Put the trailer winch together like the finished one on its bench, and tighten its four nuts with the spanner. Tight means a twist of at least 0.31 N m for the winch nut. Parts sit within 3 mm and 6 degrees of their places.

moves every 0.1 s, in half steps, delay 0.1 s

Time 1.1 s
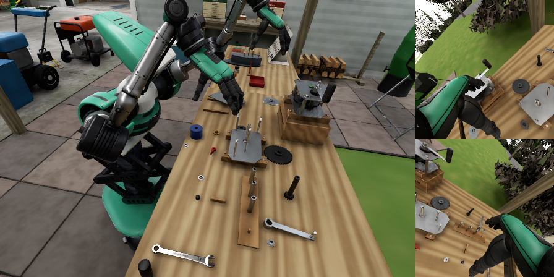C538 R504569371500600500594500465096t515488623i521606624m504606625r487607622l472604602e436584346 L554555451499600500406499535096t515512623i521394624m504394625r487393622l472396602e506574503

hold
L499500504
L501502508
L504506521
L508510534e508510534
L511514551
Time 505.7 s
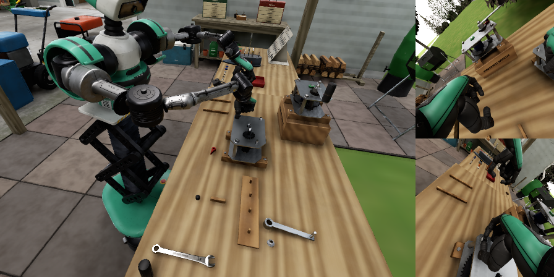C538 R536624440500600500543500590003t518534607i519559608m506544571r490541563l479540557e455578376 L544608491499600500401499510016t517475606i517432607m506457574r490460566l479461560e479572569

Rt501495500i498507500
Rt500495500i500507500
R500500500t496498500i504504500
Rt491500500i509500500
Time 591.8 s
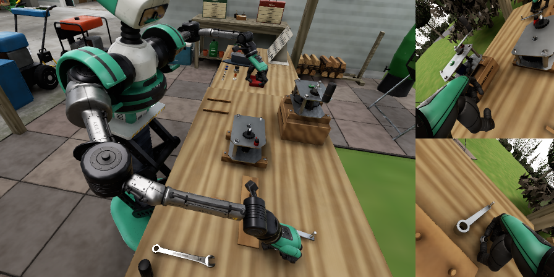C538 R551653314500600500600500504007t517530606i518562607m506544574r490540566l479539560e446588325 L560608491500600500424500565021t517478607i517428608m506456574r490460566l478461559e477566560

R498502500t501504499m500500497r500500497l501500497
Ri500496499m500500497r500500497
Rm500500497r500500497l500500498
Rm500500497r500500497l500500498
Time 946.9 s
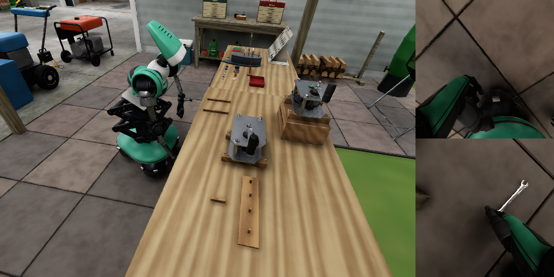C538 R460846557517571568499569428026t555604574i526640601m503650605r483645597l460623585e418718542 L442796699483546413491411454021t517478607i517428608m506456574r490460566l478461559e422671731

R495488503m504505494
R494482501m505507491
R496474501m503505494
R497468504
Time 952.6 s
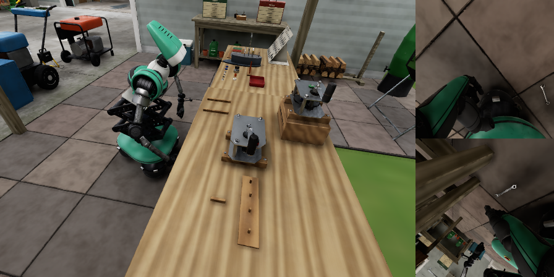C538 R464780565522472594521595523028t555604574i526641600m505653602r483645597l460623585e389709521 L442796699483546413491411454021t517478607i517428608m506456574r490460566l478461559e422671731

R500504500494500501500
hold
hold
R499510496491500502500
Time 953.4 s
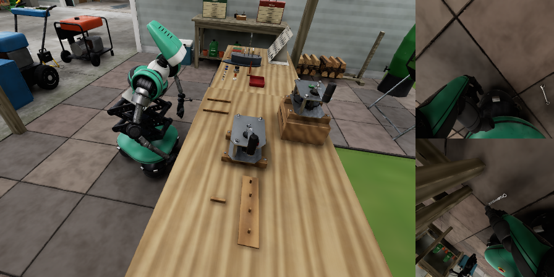C538 R464786563522489597518598507028t555604574i526641601m505653602r483645597l460623585e388707517 L442796699483546413491411454021t517478607i517428608m506456574r490460566l478461559e422671731

R498528489477500506500i500504495
R498528489475500505500
R496528489475500505500
R496528489477500506500
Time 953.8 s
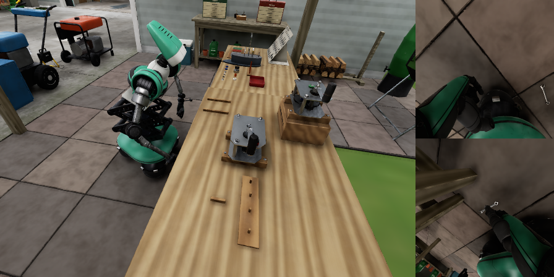C538 R463794560522509597513598488027t555604574i526640601m505653602r483645597l460623585e388705514 L442796699483546413491411454021t517478607i517428608m506456574r490460566l478461559e422671731

R496526489479500504500
R499516494486500501500i501503496
R500506500494500501500
R500500500
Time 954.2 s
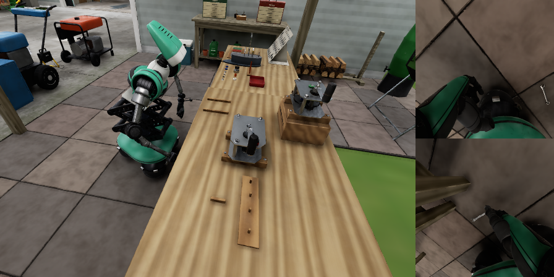C538 R462799559522521595511596476028t555604574i526640601m505653602r483645597l460623585e389704513 L442796699483546413491411454021t517478607i517428608m506456574r490460566l478461559e422671731

hold
R498500500
R498502502498498500500
R496506501496496501500
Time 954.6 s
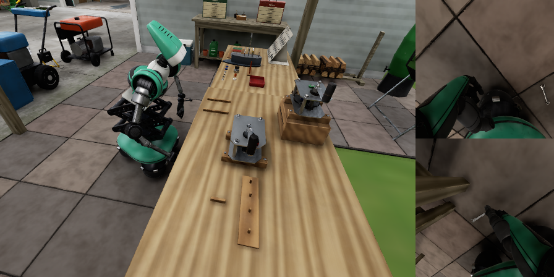C538 R462799559522522595511596476028t555604574i527640601m505653602r483645597l460623585e389704513 L442796699483546413491411454021t517478607i517428608m506456574r490460566l478461559e422671731

R494510501492490501500
R490514500488486500500
R486518499484480499500
R482522499480476500500
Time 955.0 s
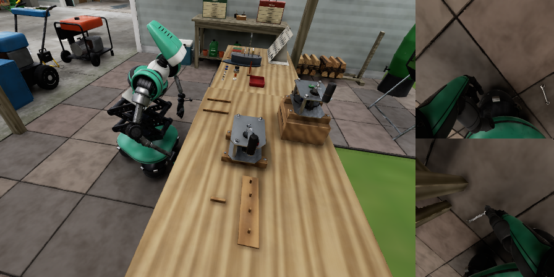C538 R460802559515528595513595470028t555604574i527640601m505653602r483645597l460623585e390704512 L442796699483546413491411454021t517478607i517428608m506456574r490460566l478461559e422671731

R480526500478474500500
R479528502476472500500
R479528502475472502500
R480528500475472502500
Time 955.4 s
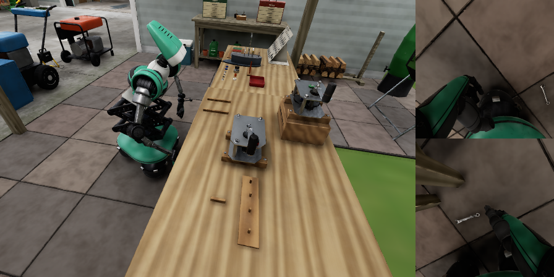C538 R455808559495545589520588457028t555604574i527640601m505653602r483645597l460623585e394705511 L442796699483546413491411454021t517478607i517428608m506456574r490460566l478461559e422671731

R477528502476470500500
R479528502476470500500
R479528502476472500500
R479528502476472500500
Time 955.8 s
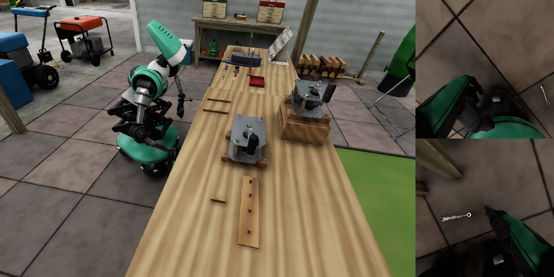C538 R450815558477559577530580448028t555604574i527640601m505653602r483645597l460623585e396706513 L442796699483546413491411454021t517478607i517428608m506456574r490460566l478461559e422671731

R479528504476472500500
R479528502478470500500
R480528498481470503500
R481528494483468503500
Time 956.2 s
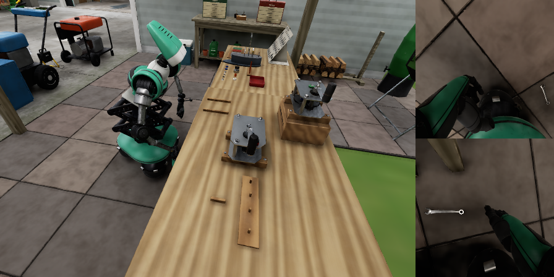C538 R445821558465569563540572444028t555604574i527641601m505653602r483645597l460623585e398708515 L442796699483546413491411454021t517478607i517428608m506456574r490460566l478461559e422671731

R481526490487466504500e525508507
R482524487493466505500
R483524481495464507500
R483522483497464508500
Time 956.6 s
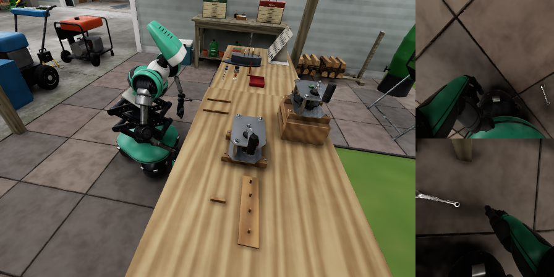C538 R440827555447572545552570451028t555604574i527641601m505653602r483645597l460623585e404710518 L442796699483546413491411454021t517478607i517428608m506456574r490460566l478461559e422671731

R485522483497464508500
R483524483495464505500
R483524483495464505500
R483524483495464507500
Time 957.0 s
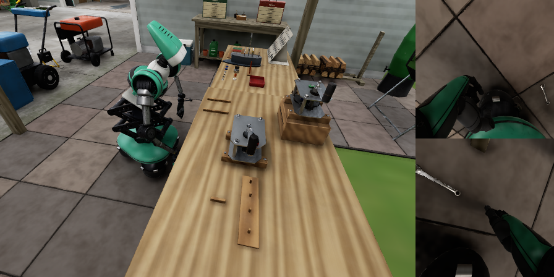C538 R436832550434570528560571463028t555604574i527641601m505653602r483645597l460623585e409712521 L442796699483546413491411454021t517478607i517428608m506456574r490460566l478461559e422671731

R483526483497468508500
R486528487497472506500
R487528492497478504500
R493524495498484502500
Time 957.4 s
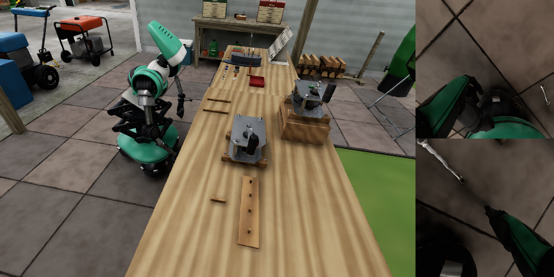C538 R433837547427567512563573474028t555604574i527641601m505653602r483645597l460623585e414714527 L442796699483546413491411454021t517478607i517428608m506456574r490460566l478461559e422671731

R494520497
R498514500
hold
hold
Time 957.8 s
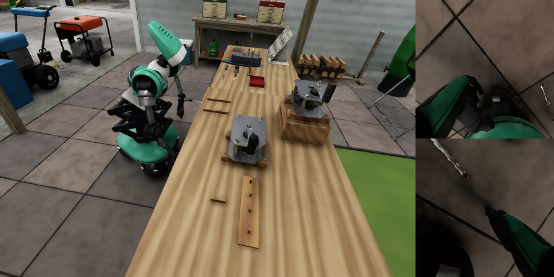C538 R432840547426567510563574476028t555604574i527641601m505653602r483645597l460623585e415715530 L442796699483546413491411454021t517478607i517428608m506456574r490460566l478461559e422671731

R500500498
hold
hold
hold
B502506500
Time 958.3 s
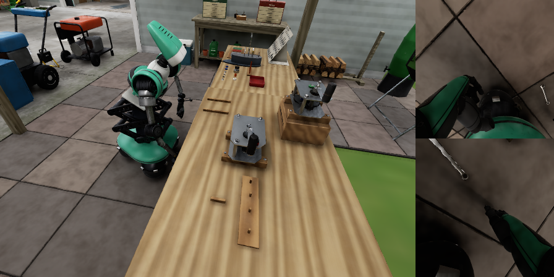C538 R432841546426567510564573476028t555604574i527641600m505653602r483645597l460623585e416715530 L442796699483546413491411454021t517478607i517428608m506456574r490460566l478461559e422671731

B505517500
B509529500
B513540500
B516549500
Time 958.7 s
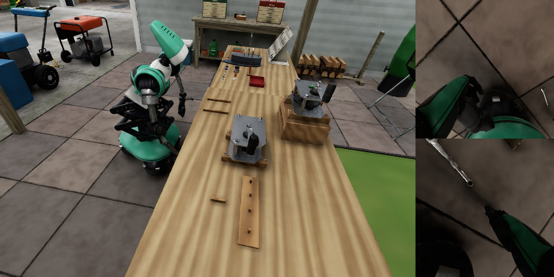C538 R438841556426567510564573476028t555604574i527641600m505653602r483645597l460623585e421715540 L447796709483547413491412454021t517478607i517428608m506456574r490460566l478461559e427671741

B518557500
B519562500
B520565500
B520565500
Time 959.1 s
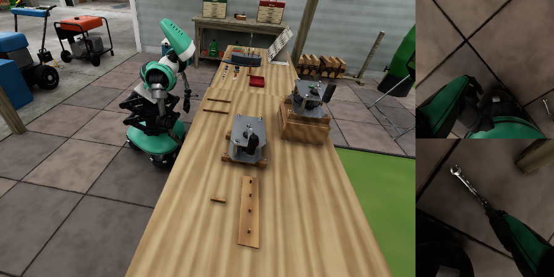C538 R448841576426567510564573476028t555604574i527641600m505653602r483645597l460623585e430715557 L458796728483546413491411454021t517478607i517428608m506456574r490460566l478461559e436671758

B519562500
B518557500
B516550501
B513541501
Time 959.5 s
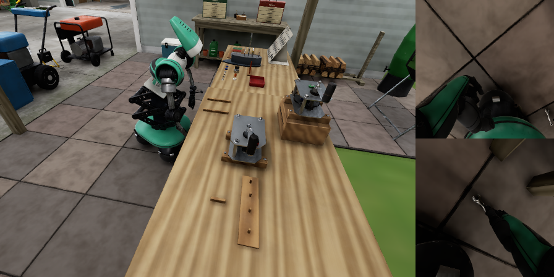C538 R462840601426567509564573476028t555604574i527641600m505653602r483645597l460623585e445715585 L471796754483546413492411454021t517478607i517428608m506456574r490460566l478461559e451671786

B509529500
B505517500
hold
hold
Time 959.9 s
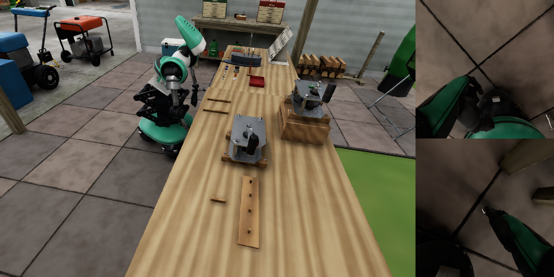C538 R466841608426567509564573476028t555604574i527641600m505653602r483645597l460623585e449715592 L475796761483546413492411454021t517478607i517428608m506456574r490460566l478461559e455671793

hold
hold
hold
R500502500
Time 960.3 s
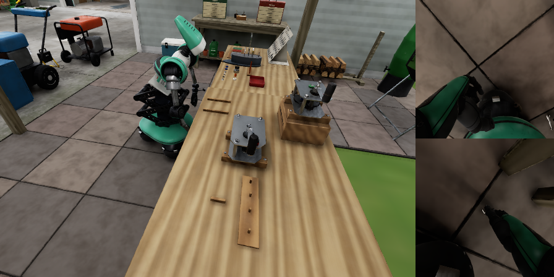C538 R466841608426567509564573476028t555604574i527641600m505653602r483645597l460623585e449715592 L475796761484546413492411454021t517478607i517428608m506456574r490460566l478461559e455671794

R500506500
R500510500
R502510500
R502510500
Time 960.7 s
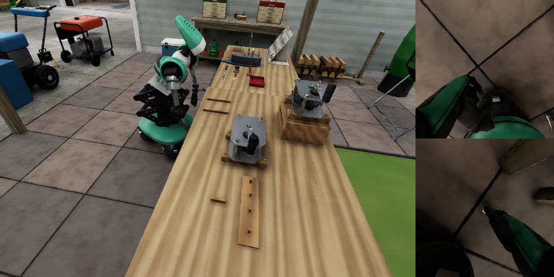C538 R466842608426567509564573476028t555604574i527641600m505653602r483645597l460623585e450716595 L475796761483546413492411454021t517478607i517428608m506456574r490460566l478461559e455671793

R500510500
R498512502
R500510500i500500499
R500506500
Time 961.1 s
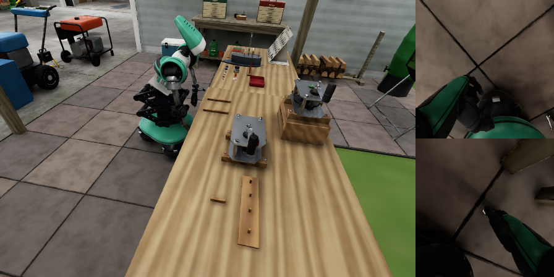C538 R466844608426567510563574476028t555604574i527641600m505653602r483645597l460623585e452717598 L475796761483546413492411454021t517478607i517428608m506456574r490460566l478461559e455671793

R502504498i500500499
Ri500504495
R500502500
hold
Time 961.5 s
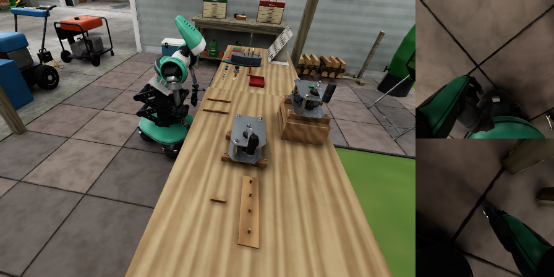C538 R466845608426567510564573476027t555604574i526639602m505653602r483645597l460623585e454717600 L475796761483546413492411454021t517478607i517428608m506456574r490460566l478461559e455671793

R500500500
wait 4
B499500500
B497501500
B495501500
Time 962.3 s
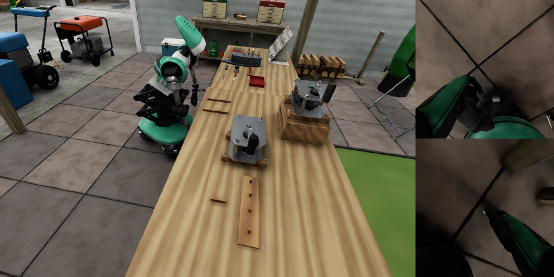C538 R466845608426567509564573476028t555604574i526640601m505653602r483645597l460623585e454717601 L475796761483546413492411454021t517478607i517428608m506456574r490460566l478461559e455671793

B494502500
B493502500
B491502500
B490501500
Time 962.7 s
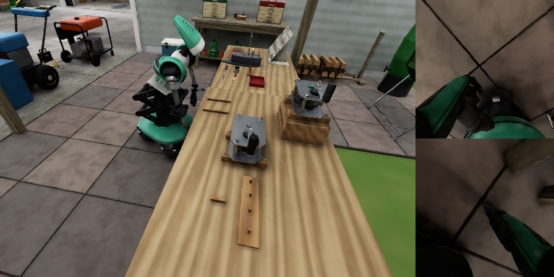C538 R463845609426567509564573476028t555604574i526640601m505653602r483645597l460623585e452717602 L472796762483546413492411454021t517478607i517428608m506456574r490460566l478461559e452671795

B490502500
B490502500
B489503500
B489502500
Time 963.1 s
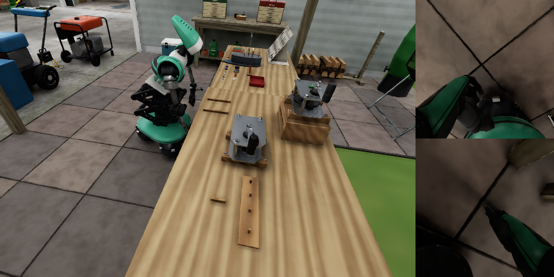C538 R459845611426567509564573476028t555604574i526640601m504653601r483645597l460623585e447717604 L468796764483546413492411454021t517478607i517428608m506456574r490460566l478461559e447671797

B490502500
Rm500500501 B491502500
B492502500
B493501500
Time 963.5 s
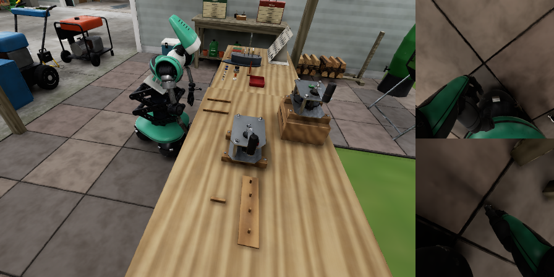C538 R455845613427567509564573476029t555604574i526640601m504655600r483645597l460623585e443717605 L464796766483546413492411454021t517478607i517428608m506456574r490460566l478461559e444671798

B495501500
B496501500
hold
B495499500
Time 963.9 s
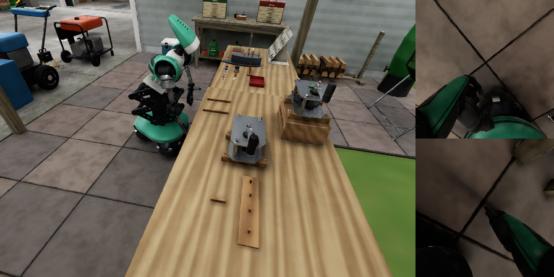C538 R454845613427567509564573476029t555604574i526640601m504655601r483645597l460623585e442717606 L462796766484546413492411454021t517478607i517428608m506456574r490460566l478461559e442671799

B484496500
Rm501498502 B471493500
B466492500
Rm500497504 B472494500
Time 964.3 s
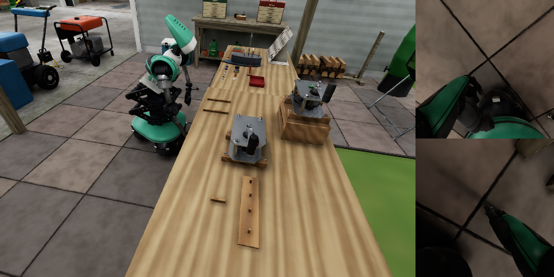C538 R446845613427568509564573476028t555604574i526640601m505655601r483645597l460623585e435717605 L454796766483546413492411454021t517478607i517428608m506456574r490460566l478461559e436671798

Rm500497503 B485496500
Rm500498502 B489493500
B482485500
Rm500501499 B473479500
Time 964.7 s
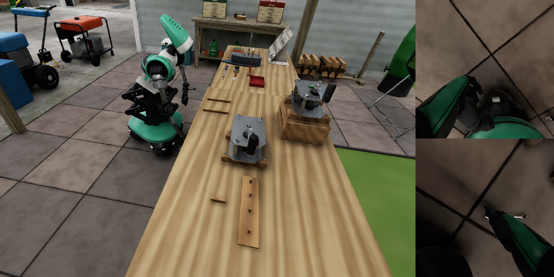C538 R438846612426567509563574476027t555604574i526641601m505652604r483645597l460623585e427717605 L447797765483546413492411454021t517478607i517428608m506456574r490460566l478461559e428671798

B473480500
Rm499501499 B484488500
Rm499501499 B493491500
B492484500
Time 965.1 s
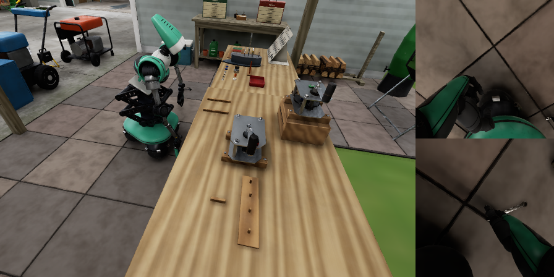C538 R428845607427567510564573476028t555604574i526641601m505653602r483645597l460623585e416717599 L437796760484547413491412454021t517478607i517428608m506456574r490460566l478461559e417671792

B486473500
B484470500
B488476500
B494489500
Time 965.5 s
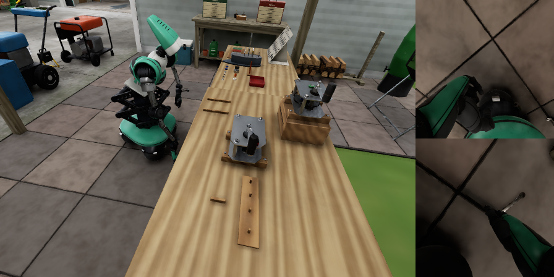C538 R421845598427567510564573476028t555604574i526641601m504654602r483645597l460623585e410717591 L430796750484547413491412454021t517478607i517428608m506456574r490460566l478461559e411671784

hold
hold
hold
hold
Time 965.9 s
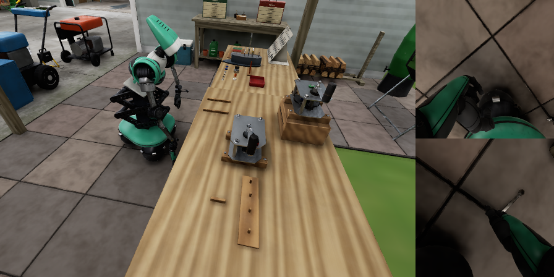C538 R420845597426567509564573476028t555604574i526641601m504654602r483645597l460623585e408717589 L429796750483546413492411454021t517478607i517428608m506456574r490460566l478461559e409671782

hold
hold
R499496506
R500490510
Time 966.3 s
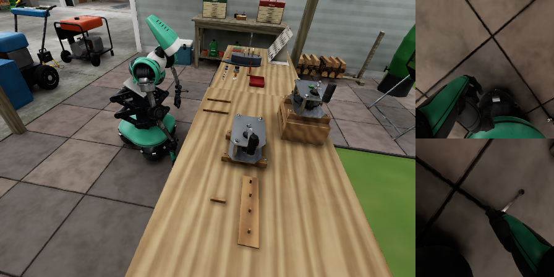C538 R420845597426567509564573476028t555604574i526641601m504654602r483645597l460623585e408717589 L429796749483546413492411454021t517478607i517428608m506456574r490460566l478461559e409671782

R501484508
R501480504
R500480502
R498482502
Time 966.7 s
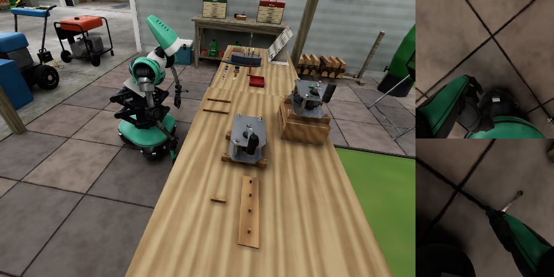C538 R420842598426567509564573476028t555604574i526641600m504654602r483645597l460623585e404716583 L429796749484546413492411454021t517478607i517428608m506456574r490460566l478461559e409671782

hold
hold
hold
hold
B502499500
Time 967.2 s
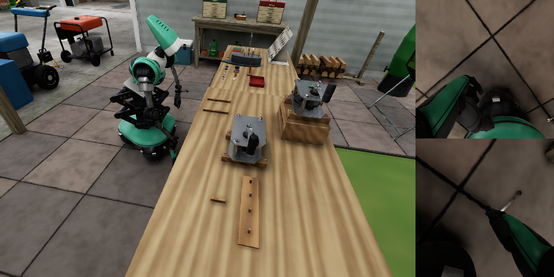C538 R420840598426567509564573476028t555604574i526641600m504654602r483645597l460623585e403716581 L429796749484546413492411454021t517478607i517428608m506456574r490460566l478461559e409671782

B509496500
B518493500
B527490500
B534488500
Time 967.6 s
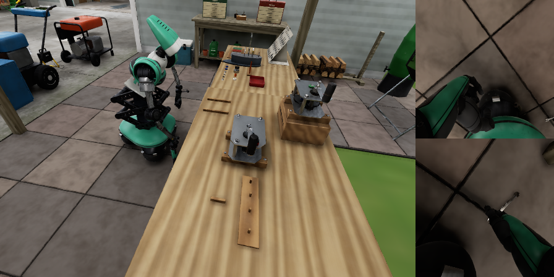C538 R423840596426567509564573476028t555604574i526641600m504654602r483645597l460623585e406716579 L432796747484546413491411454021t517478607i517428608m506456574r490460566l478461559e412671780

B537486500
B537486500
B534487500
B529489500
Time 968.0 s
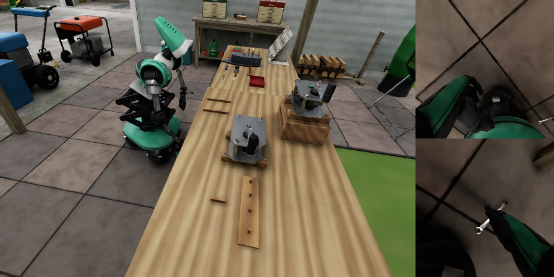C538 R438840587426567509564573476028t555604574i526641600m504654602r483645597l460623585e422716569 L447796738483547413492411454021t517478607i517428608m506456574r490460566l478461559e428671770

R500498500 B521492500
B511496500
hold
hold
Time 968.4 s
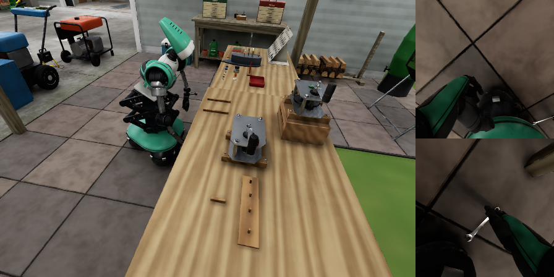C538 R445840583426567510563574476028t555604574i526641600m504654602r483645597l460623585e427716566 L454796734483547413492412454021t517478607i517428608m506456574r490460566l478461559e433671767

hold
hold
R504506503501510496500
R509512506503518492500
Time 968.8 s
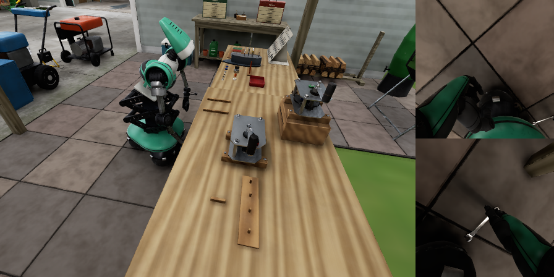C538 R445840583426567510564573476028t555604574i526641600m504654602r483645597l460623585e427716566 L453796734483546413492411454021t517478607i517428608m506456574r490460566l478461559e433671767

R509514506503516492500
R508512501
R504510499
R502508500i500500499
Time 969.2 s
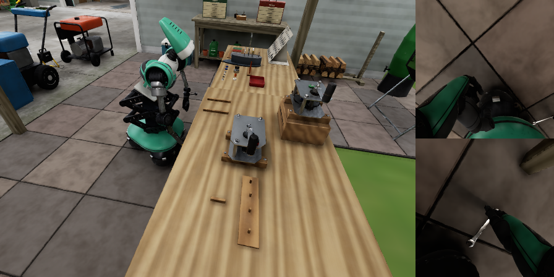C538 R446843584430570517564571471028t555604574i526641600m504654602r483645597l460623585e428716569 L453796734483546413492411454021t517478607i517428608m506456574r490460566l478461559e433671767

hold
Ri500500499
Ri501504495
hold
hold
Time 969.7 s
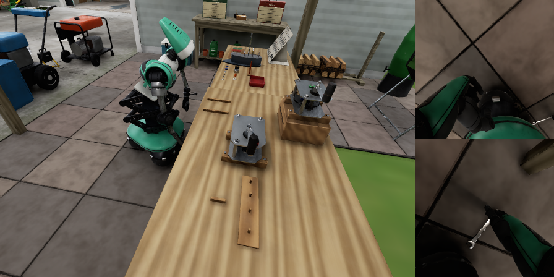C538 R447844584430570517564571471027t555604574i526639602m504654602r483645597l460623585e429717570 L453796734483546413492411454021t517478607i517428608m506456574r490460566l478461559e433671767

hold
R500500500
R500502500
Ri500503496
R500502500
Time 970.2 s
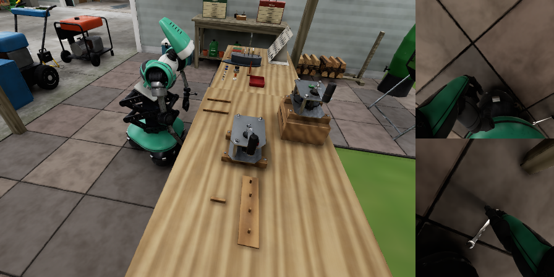C538 R446844584430570517564571471028t555604574i527640601m504654602r483645597l460623585e429717571 L453796734483546413492411454021t517478607i517428608m506456574r490460566l478461559e433671767

hold
R500500500
Rm501500500
hold
